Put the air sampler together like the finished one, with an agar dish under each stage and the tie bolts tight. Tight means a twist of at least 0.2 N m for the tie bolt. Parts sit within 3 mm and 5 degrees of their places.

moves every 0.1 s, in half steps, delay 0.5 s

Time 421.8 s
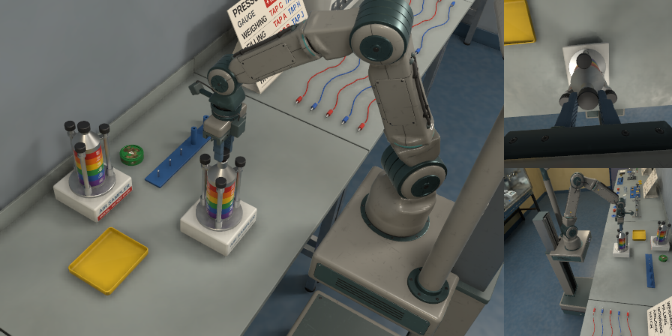C545 R499748501502600502552497585030e564636470

hold
hold
hold
hold
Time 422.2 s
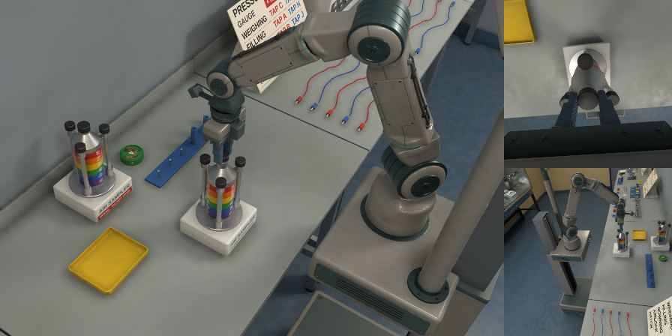C545 R499750501502600502552497585030e563637470

R502502502
R500504502
R500506500
R500506500
R500506500
R500506500
R500506500
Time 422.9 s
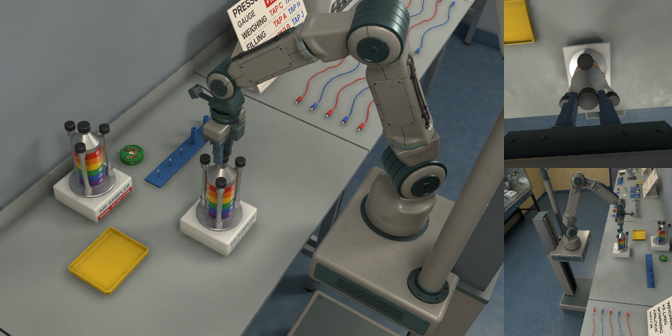C545 R499750501502600502552497585030e563637470

R500506500
R500506500
R500506500
R500504500
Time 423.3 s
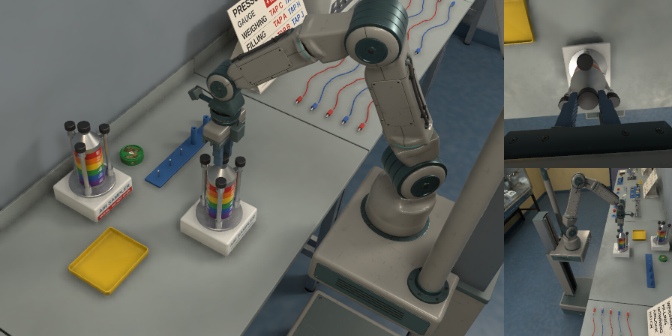C545 R499752501502600502552497585030e562637470

hold
hold
R500502500
R500504500
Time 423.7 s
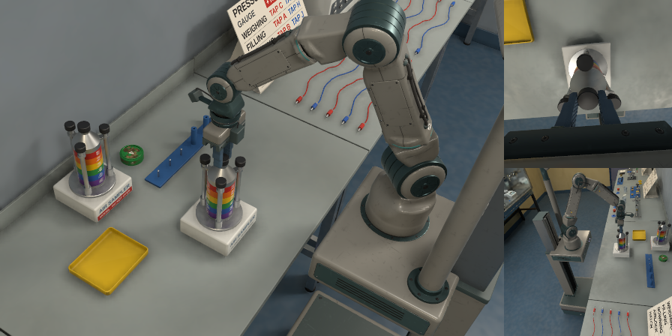C545 R499753501502600502552497585030e561638470

R500506500
R500508500
hold
R500510500
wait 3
R500506500
R500504500
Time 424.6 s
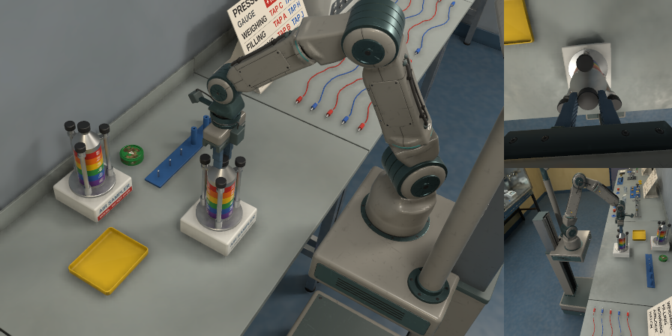C545 R499754501502600502552497585030e561638470

R500502500
R500500500
R500498500
R500496500
hold
hold
R500496500500500500514
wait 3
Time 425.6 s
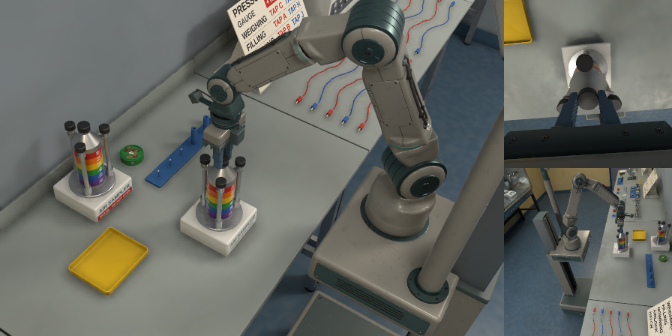C545 R499754501502600502552497585030e561638470

R500496500
R500488500
R500480502
R502470502
R502460500
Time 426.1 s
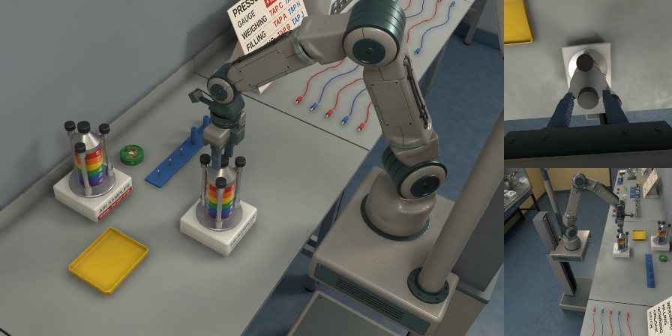C545 R499753501502600502552497585044e561638470

R502448498
R511440492500500500504
R526438486
R543444477500500498504
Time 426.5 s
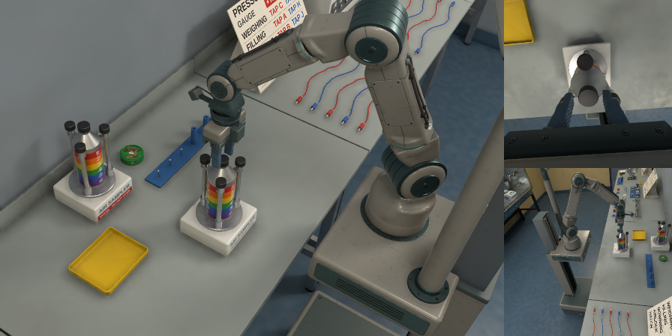C545 R499751501502600502552497585044e563637470

R554454471
R555462467500500500503
R555468467
R552472469
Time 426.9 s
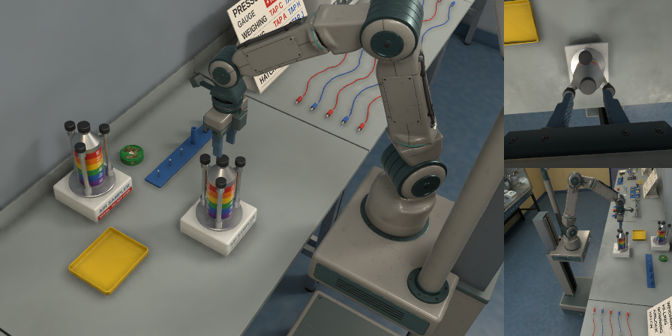C545 R500741500502600502552497585048e570634471

R544474472
R539476475500500498504
R535480478
R530484483
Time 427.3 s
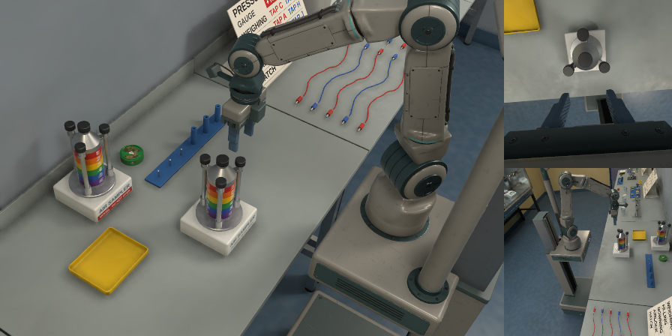C545 R510730494502600502552497585055e587629474

R524488486e532504521
R518488489
R515490491
R511494494500500500504
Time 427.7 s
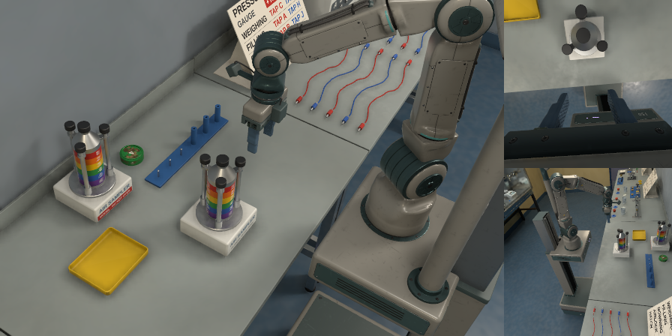C545 R520724488502600502552497585059e601628479

hold
R502500500500500500497
hold
hold
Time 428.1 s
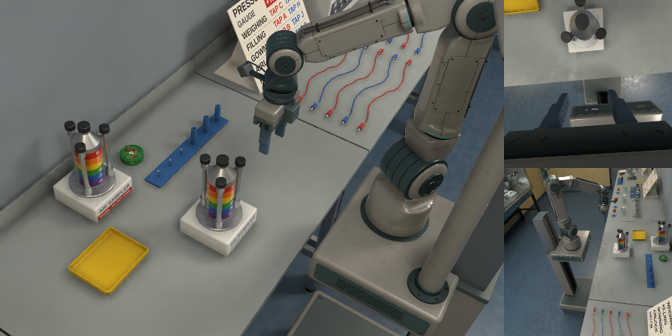C545 R525721485502600502552497585059e608628483

hold
hold
hold
hold
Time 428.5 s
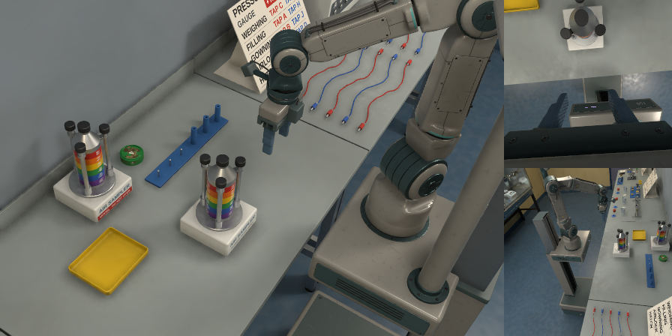C545 R527721484502600502552497585060e610629484

hold
hold
hold
hold
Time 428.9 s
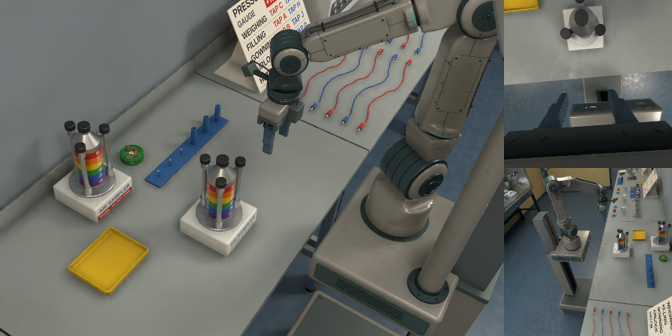C545 R527721484502600502552497585060e610629484

hold
hold
hold
hold
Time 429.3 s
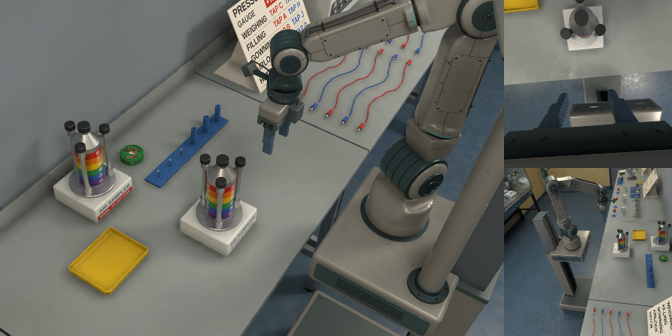C545 R527721484502600502552497585060e610629484

done
